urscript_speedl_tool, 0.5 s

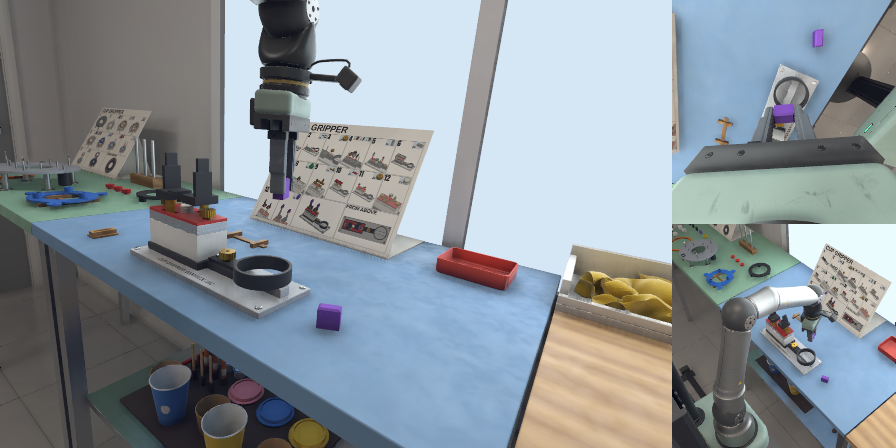R -71 78 517, 0 100 0, -16 0 -99, 28. Base. Camera 246, 2 25 97, 100 -8 0

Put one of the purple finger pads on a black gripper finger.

speedl(in_tool([-0.199, -0.064, -0.096, -0.01, -0.01, 0.63]), a=5)
rq_move(213)
set_base([0.000, 0.000, 0.000])
